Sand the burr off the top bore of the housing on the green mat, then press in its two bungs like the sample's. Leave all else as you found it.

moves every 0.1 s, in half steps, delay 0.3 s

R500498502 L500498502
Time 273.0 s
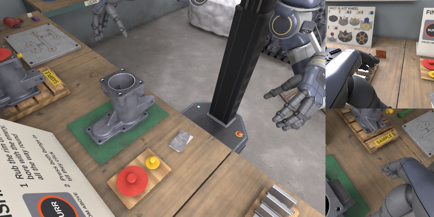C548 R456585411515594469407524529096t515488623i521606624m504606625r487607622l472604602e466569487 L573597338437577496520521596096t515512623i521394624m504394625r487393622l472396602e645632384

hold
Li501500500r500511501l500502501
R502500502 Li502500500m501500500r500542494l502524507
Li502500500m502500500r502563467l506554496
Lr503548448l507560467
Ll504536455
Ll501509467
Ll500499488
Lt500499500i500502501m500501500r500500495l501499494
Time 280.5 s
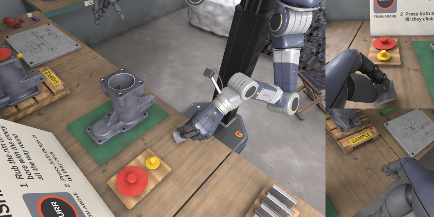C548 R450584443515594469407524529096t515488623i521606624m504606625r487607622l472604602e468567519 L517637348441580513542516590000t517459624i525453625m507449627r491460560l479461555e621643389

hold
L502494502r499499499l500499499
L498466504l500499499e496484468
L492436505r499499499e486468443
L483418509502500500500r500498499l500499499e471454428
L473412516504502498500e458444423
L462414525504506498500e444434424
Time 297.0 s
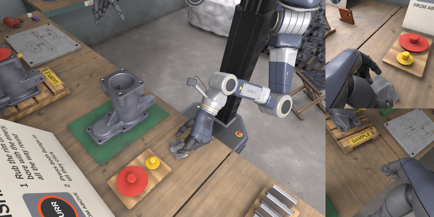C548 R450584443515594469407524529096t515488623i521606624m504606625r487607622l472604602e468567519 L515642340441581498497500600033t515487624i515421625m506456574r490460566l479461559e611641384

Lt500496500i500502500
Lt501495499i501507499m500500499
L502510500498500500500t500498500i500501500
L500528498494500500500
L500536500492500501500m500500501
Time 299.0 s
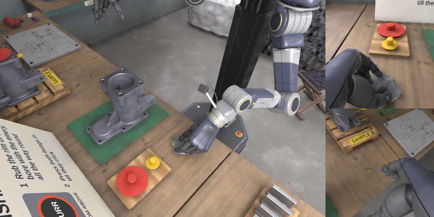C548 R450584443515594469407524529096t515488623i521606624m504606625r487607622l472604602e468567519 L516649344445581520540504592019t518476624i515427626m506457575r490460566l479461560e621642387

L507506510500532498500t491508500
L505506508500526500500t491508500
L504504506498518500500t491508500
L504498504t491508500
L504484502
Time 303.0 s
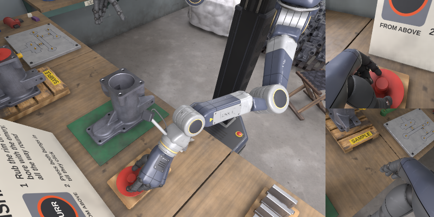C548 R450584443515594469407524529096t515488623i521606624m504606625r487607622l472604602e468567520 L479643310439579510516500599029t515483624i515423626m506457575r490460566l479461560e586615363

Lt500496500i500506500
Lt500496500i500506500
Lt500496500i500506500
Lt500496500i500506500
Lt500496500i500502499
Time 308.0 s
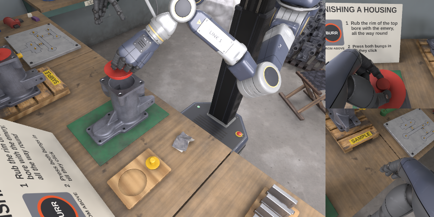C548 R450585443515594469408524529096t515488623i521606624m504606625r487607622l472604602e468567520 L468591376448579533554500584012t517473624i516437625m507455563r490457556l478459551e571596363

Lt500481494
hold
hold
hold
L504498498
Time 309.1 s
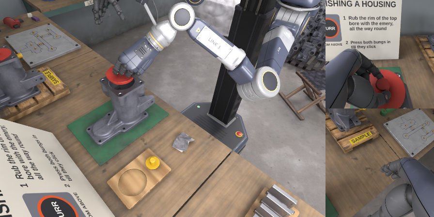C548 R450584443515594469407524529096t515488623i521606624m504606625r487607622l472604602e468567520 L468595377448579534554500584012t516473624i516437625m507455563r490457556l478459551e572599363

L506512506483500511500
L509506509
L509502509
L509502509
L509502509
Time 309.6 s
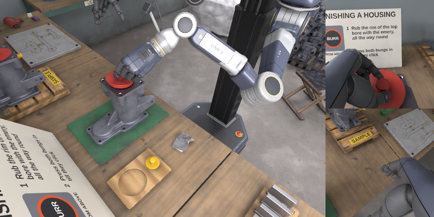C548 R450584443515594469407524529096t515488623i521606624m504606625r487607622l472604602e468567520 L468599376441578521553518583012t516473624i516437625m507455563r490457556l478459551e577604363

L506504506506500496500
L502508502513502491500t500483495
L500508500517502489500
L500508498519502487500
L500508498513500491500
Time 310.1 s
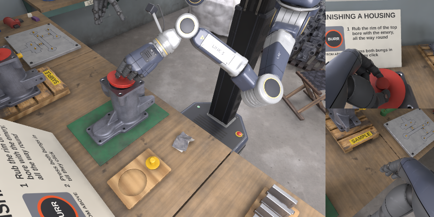C548 R449585442515594469408524529096t515488623i521606624m504606625r487607622l472604602e468567519 L469600377440577521552517583011t516471623i516435626m507455563r490457556l478459551e577605363

L500508498508500495500
L502508498
L502506498e502496496
L502504498
L502504498
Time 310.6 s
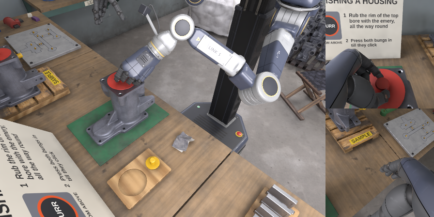C548 R450585443515594469408524529096t515488623i521606624m504606625r487607622l472604602e468567520 L468602376447579531554503584012t515472624i516435626m507455563r490457556l478459551e575604363

L502504498
hold
Lt500485496i502519494
L504508498t500488497i502515495
L504512498t500491498i502512497
L504516498t499493498i501511497
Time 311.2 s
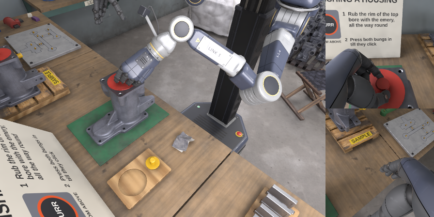C548 R450584443515594469407524529096t515488623i521606624m504606625r487607622l472604602e468567519 L468603376447579532554502584012t516472624i516436626m507455563r490457556l478459551e575603363

L502518498t498494499i500509498
L502518498t498495499i501508498m500500501r500500501
Ll500500501
L502508498t497496499i501507498m500500502r500501502l500500502
L500498500m500500502
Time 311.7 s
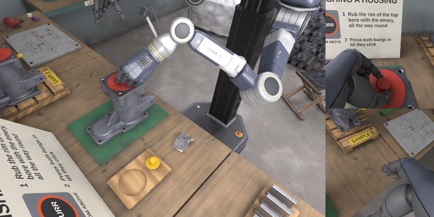C548 R450584443515594469407524529096t515488623i521606624m504606625r487607622l472604602e468567519 L468603376446578532554503584013t517473624i516436626m507455563r490457556l478459551e576604363

L502492500t496496499i500506498m500500502r500501502l501501502
L504490500i500505499m500501502
L504490500t499496500
Lm500500502r500500501
Lt501495499l500500501
hold
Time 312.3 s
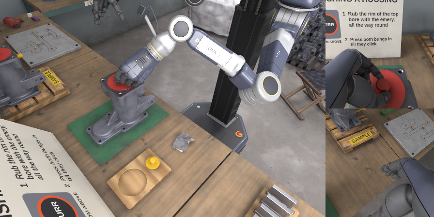C548 R449585443515594469408524529096t515488623i521606624m504606625r487607622l472604602e468568519 L467602376447579532554502584014t515475624i515436626m507456566r490458559l479460554e575603363

Lt500496499i500504499
Lt500499500i500501500
Lt500501500i500499500l500500499
Lt500502500i500498500
Lt500503500i500497500
Lt500504500i500496500m500500499
Lt501508500i500489500m500500502r500500502l501501502
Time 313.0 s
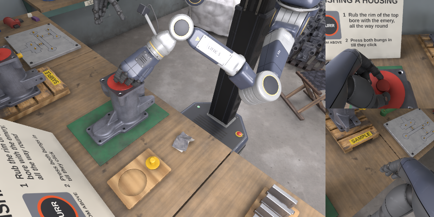C548 R450584443515594469407524529096t515488623i521606624m504606625r487607622l472604602e468567519 L468602376447579532554502584016t514476624i515435626m507456567r490458560l478460554e575603363

Lt501505500i500491499m500502504r500502503l501501504
Lt501502500m500500505r500501505
Li500499500m500500504r500501503l500500503
Lr500500502
Lm500500502r500500501l500500502
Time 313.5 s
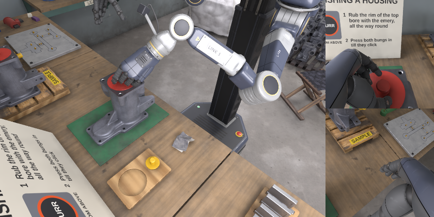C548 R450584443515594469407524529096t515488623i521606624m504606625r487607622l472604602e468567519 L468602376447579532554502584028t514483624i515424625m507457570r490460563l479461557e575602363

L502496500
L504482498r500500501
L507468491t500499500i500502500
L521472464500502500500i500501500
L535484433i500501500e534494477
L544496416500502498500t500499500e548500474
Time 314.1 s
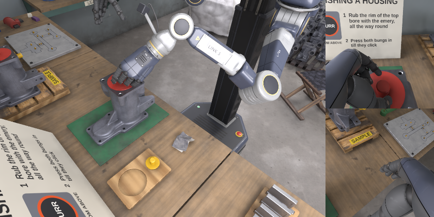C548 R450584443515594469407524529096t515488623i521606624m504606625r487607622l472604602e468567519 L468600375447579532554502584028t515483624i515424626m507456574r490460566l479461560e574602363

L546502412i500501500
L546504412500502500500t500495499i500505499m500500499r500500499l500500499
L546510412500502500500t500498500i500502500m499500500r499500500l501500500
L546522416500502500500t500496500i500504500m500500499r500500499l500500499e543512489
L544534420500502500500t500500501i500499500m500500501r500500501l500500501
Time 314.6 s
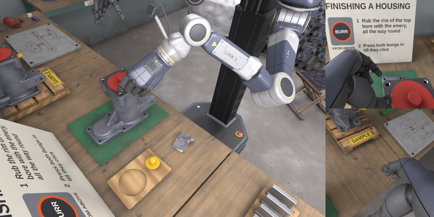C548 R450584443515594469407524529096t515488623i521606624m504606625r487607622l472604602e468567519 L476597358448579532555502584026t515482624i515425626m507456574r490460566l479461560e583601358

L541550429500502498500
L534564439502502498500t500501500i500499500
L525578454502502500500
L518588467500502500500l500500499
L514592473e519538517
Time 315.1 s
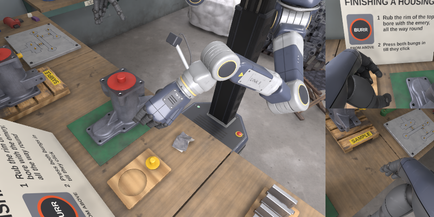C548 R450584443515594469407524529096t515488623i521606624m504606625r487607622l472604602e468567520 L488605336450580534557501582022t515479625i515428625m506457574r490460566l479461560e595606356

L514590477e517534517
L511574483e511528515
L507554491
L506528496
L502508500
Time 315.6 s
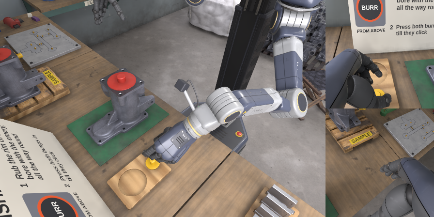C548 R450584443515594469407524529096t515488623i521606624m504606625r487607622l472604602e468567520 L493629326451580535558500581022t515479624i515428625m506457575r490460567l478461559e601617360

hold
hold
L502498502500502500500
hold
L502508500
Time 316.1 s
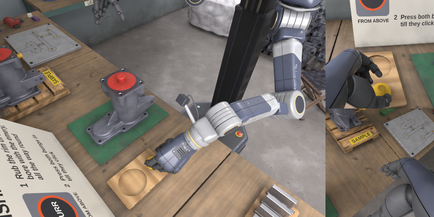C548 R450584443515594469407524529096t515488623i521606624m504606625r487607622l472604602e468567519 L494636325451580535558500581022t515479624i515428625m506457575r490460567l478461559e602620362

L502524500
L500530500
L500524500
L502514500
L502506502
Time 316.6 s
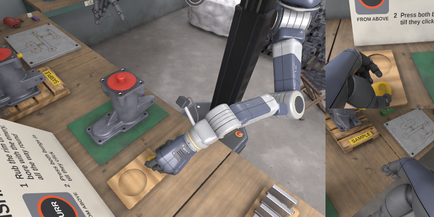C548 R450584443515594469407524529096t515488623i521606624m504606625r487607622l472604602e468567519 L494639325451580536559500581022t515479624i515428625m506457575r490460567l478461559e602621363

hold
hold
Lt500495500i500505500
hold
Lt500495500i500505500
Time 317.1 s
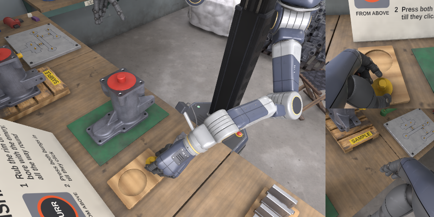C548 R450584443515594469407524529096t515488623i521606624m504606625r487607622l472604602e468567519 L494643324451580536559500581022t515479624i515428625m506457575r490460567l478461559e602622364

Lt500496500i500505500
Lt500496500i500505500
Lt500496500i500505500
Lt500496500i500505500
Lt500496500i500505500
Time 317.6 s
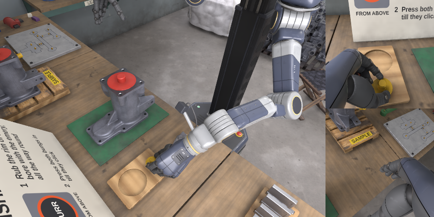C548 R450584443515594469407524529096t515488623i521606624m504606625r487607622l472604602e468567519 L494643324451580536559500581012t515472624i516435626m506457575r490460567l478461559e602622364

Lt500495500i500501500
Lt500495499i501507498m500500499r500500499
Lt501489496i502513495m500500497r500500497l501500498
Lt501484494i503519493
Li503517494m500500497r500500497l501500497
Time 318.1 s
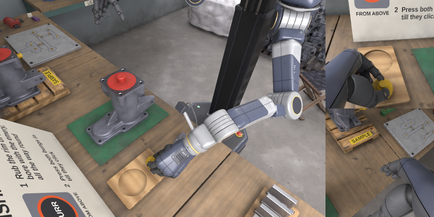C548 R450584443515594469407524529096t515488623i521606624m504606625r487607622l472604602e468567519 L494643324451580536559500581006t515468625i515438626m506456575r490460567l478461559e602622364

Lt502483494i503517494m500500497r500500497
Lm500500497r500500497l501500498
Lm500500497r500500497l500500498
hold
Lm500500497r500500497l500500498
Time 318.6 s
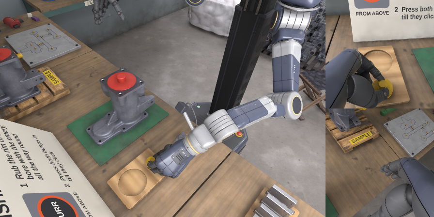C548 R450584443515594469407524529096t515488623i521606624m504606625r487607622l472604602e468567519 L493643324451580536559500581004t515467624i516440625m507456570r490460562l479461556e602622364

hold
Lm500500497r500499498l500499498
hold
Lm500499498l500499499
Lm500499498r499499499l500499499
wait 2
Lr500498499l500499499
hold
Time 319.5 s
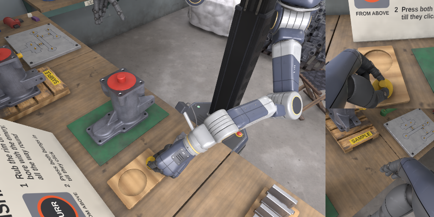C548 R450584443515594469407524529096t515488623i521606624m504606625r487607622l472604602e468567519 L494643324451580536559500581005t515467624i516440625m507455563r490459557l478459551e602622364

hold
L500482502
L502464506498500500500
L510454523488506501500
L517454541478514502500
L522462552472518502500
L522470558472520502500e533514508
L523474560470522504500e533512508
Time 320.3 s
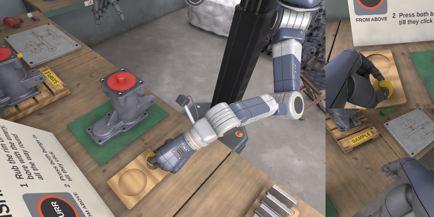C548 R450584442515594469407524529096t515488623i521606624m504606625r487607622l472604602e468567519 L494637326451581533560503580005t515467624i516440625m507455563r490457556l478458550e603621363

L521474561470522504500
L520474559470520502500
L520474559470520502500
L523474560470522502500
L524474558470522502500
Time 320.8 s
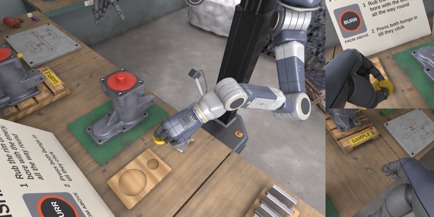C548 R450584443515594469407524529096t515488623i521606624m504606625r487607622l472604602e468567519 L500628341454587518573525563005t515467624i516440625m507455563r490457556l478458550e611625366

L522474558470520502500e520504504
L518478559470520504500e518502503
L512482559470522504500
L506484560470522502500
L503486560468520502500
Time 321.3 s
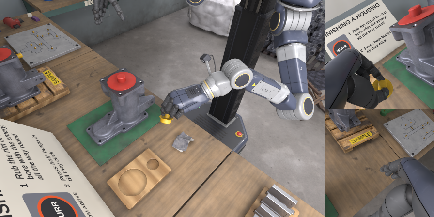C548 R450584443515594469407524529096t515488623i521606624m504606625r487607622l472604602e468567519 L505621357454589501582542538005t515467624i516440625m507455563r490457556l478458550e617628368

L499488560468520502500
L493490561470520502500
L489494561470522502500
L481498562470522504500
L474502560470520504500e471492492
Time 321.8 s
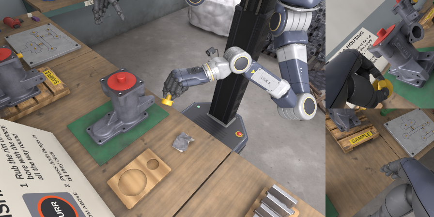C548 R450584443515594469407524529096t515488623i521606624m504606625r487607622l472604602e468567519 L506617372451585484586551507005t515467624i516440625m507455563r490457556l478458550e619629369

L472506560470520502500e467488490
L470508558470520502500e463490493
L468508559470520504500e460492495
L468506561468522504500
L466506559468522504500
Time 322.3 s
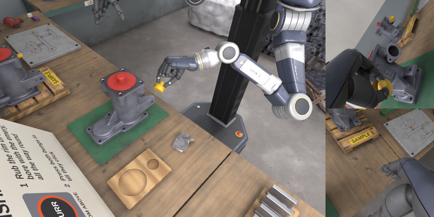C548 R450584443515594469407524529096t515488623i521606624m504606625r487607622l472604602e468567519 L500617388444578470583550475005t515467624i516440625m507455563r490457556l478458550e612627367

L464508559470520504500
L460510555470520504500
L455508547470520502500
L453504522478514502500
L453500493488508503500
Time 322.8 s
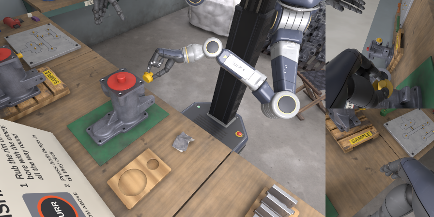C548 R450584443515594469407524529096t515488623i521606624m504606625r487607622l472604602e468567519 L489619404435565461574541446005t515467624i516440625m507455563r490457556l478458550e599624366

L464500479496504502500e485472487
L478498478
L491498485
Lt503484495
hold
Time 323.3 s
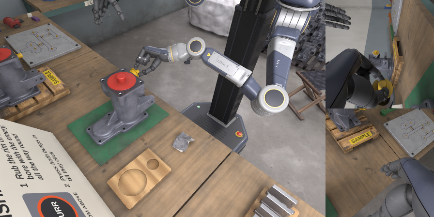C548 R450584443515594469407524529096t515488623i521606624m504606625r487607622l472604602e468567519 L476620407430557458567531432005t515467624i516440625m507455563r490457556l478458550e588617364

hold
L497504490496512504500
L495508480493524509500
L496504476493526509500
L499502482494522506500
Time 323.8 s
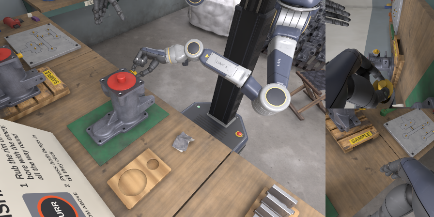C548 R450584443515594469407524529096t515488623i521606624m504606625r487607622l472604602e468567519 L475620406430557458566531432005t516467624i516440625m507455563r490457556l478458550e588615363

L503502488496512502500
L505502492
L507502489
L507502487
L501500492502490498500
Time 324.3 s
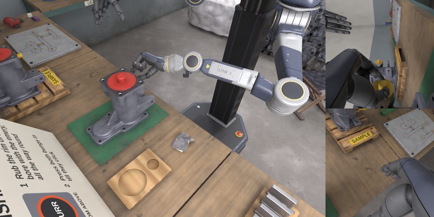C548 R450584443515594469407524529096t515488623i521606624m504606625r487607622l472604602e468567519 L473621401420551469550530419005t516467624i516440625m507455563r490457556l478458550e593604356

L494500494506478496500
L492498499506474494500
L492498499504474494500
L494498496504480496500
L494498496502488498500
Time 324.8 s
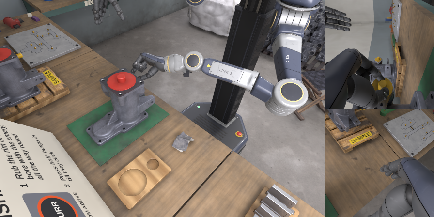C548 R450584443515594469408524529096t515488623i521606624m504606625r487607622l472604602e468567519 L473621401423553465556531423005t515467624i516440626m507455563r490457556l478458550e593608358

L494498494
L493498492
L496498496
hold
hold
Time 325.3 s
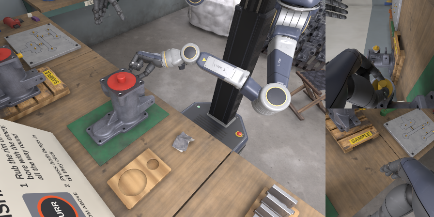C548 R450584443515594469407524529096t515488623i521606624m504606625r487607622l472604602e468567519 L471621400430556456567531432005t516467624i516440626m507455563r490457556l478458550e588615363

L497500492t501486496i502516495
L493500490t501489497i502513496
L491500487t501491498i502510497
L489500485t500492498i501508497
Lt499493498i500507498l501500501
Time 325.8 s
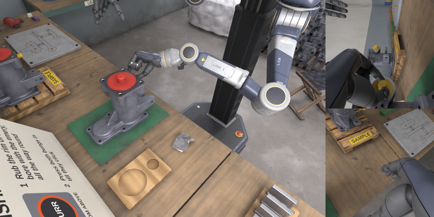C548 R450584443515594469407524529096t515488623i521606624m504606625r487607622l472604602e468567519 L470620400430556457567531432005t516468624i516441626m507455563r490457556l478458550e587614363

L493502488500498500500t499493498i500505498m500500501r500500501
L499502492i500504499m500500502l501501502
L506502498t499494499r500501502
L510502503m500501502l500501502
L510500505m500501502r500501502
L510498505
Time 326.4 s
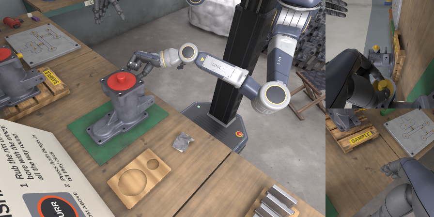C548 R450584443515594469407524529096t515488623i521606624m504606625r487607622l472604602e468567519 L469620400430557457567531432006t517469624i516441625m507455564r490457557l479458552e587614363

Lt501496499m500500502
Lt501497499l501500501
hold
Lt501498500i501505499
Lt500499500i500502500l499500500
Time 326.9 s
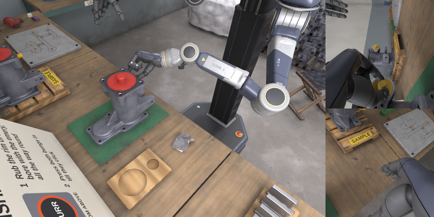C548 R449585443515594469408524529096t515488623i521606624m504606625r487607622l472604602e468567519 L471621400430557456567531433005t515467624i515438626m507456567r490458559l478459554e587615363

Lt500501500i500499500
Lt500502500i500498500
Lt500503500i500497500
Lt500505500i499496500m500500499
Lt500511500i500489499m500500502r500500502l501501502
Lm499499503r500501504l501502503
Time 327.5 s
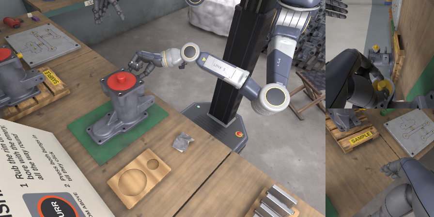C548 R450584443515594469407524529096t515488623i521606624m504606625r487607622l472604602e468567519 L471621401430557456567531433008t515469624i515436626m507456567r490458560l478459554e588615363

Li500494499m499499504r500501505l501501504
Lm500501505r500501503l501501502
L502500500m500500502r500500502l500500502
Lm500500502
Lm500500501r500500501
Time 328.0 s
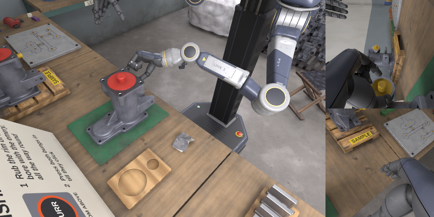C548 R450584443515594469407524529096t515488623i521606624m504606625r487607622l472604602e468567519 L471621401430557456567531433025t515480625i515425625m506455571r490460564l479461558e588615363

hold
L504498504t500504500i500496500
L517498515m500500501
L532496526t500504500
L553486532t500510500i500490500
L571474533t500504500i500497500
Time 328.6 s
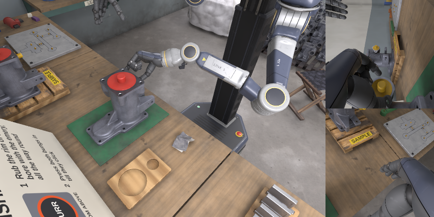C548 R450584443515594469407524529096t515488623i521606624m504606625r487607622l472604602e468567519 L471621401430557456567531433028t515483625i515423625m506456574r490460566l478461559e587615363

L580462526t500510500i500491500e529500490
L582456518t500504500i500497500e529490484
L571462513t500511500i500489500e523490486
L555472508t500516499i500485499
L530484504t500516498i500484498
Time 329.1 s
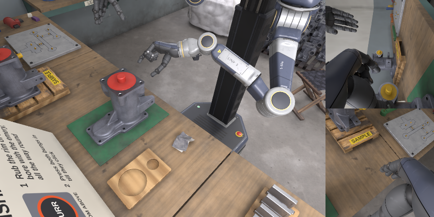C548 R450584443515594469407524529096t515488623i521606624m504606625r487607622l472604602e468567519 L488614409430556456567531433043t515493625i515413625m506456574r490460566l478461559e593619364

hold
hold
hold
L502498500
hold
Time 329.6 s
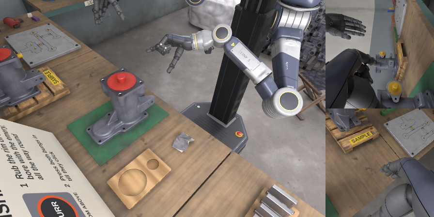C548 R450584443515594469407524529096t515488623i521606624m504606625r487607622l472604602e468567519 L497609411430557456567531433071t515511623i515394624m506456574r490460566l478461559e598618362

hold
hold
hold
hold
hold
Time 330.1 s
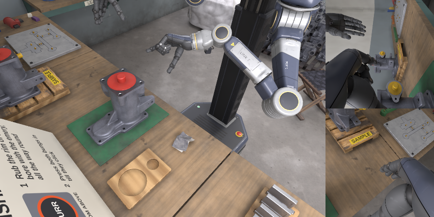C548 R450584443515594469407524529096t515488623i521606624m504606625r487607622l472604602e468567519 L497609411430557456567531433072t515512623i515394624m506456574r490460566l478461559e597618362

hold
hold
hold
hold
hold
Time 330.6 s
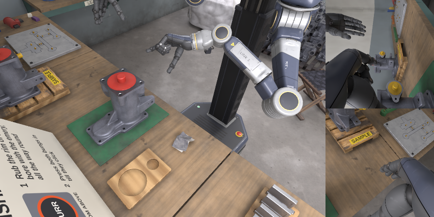C548 R450584443515594469407524529096t515488623i521606624m504606625r487607622l472604602e468567519 L497609411430557456567531433072t515512623i515394624m506456574r490460566l478461559e597618362

done
